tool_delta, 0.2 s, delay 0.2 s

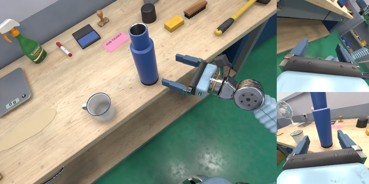R 26 467 334, -86 2 50, 50 -1 86, 94. L -300 639 -86, 38 36 85, 88 -43 -21, 94. Camera 1487, -16 86 49, 98 18 0

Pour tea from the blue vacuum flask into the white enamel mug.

R502502514497503501500 L500500500500500500500
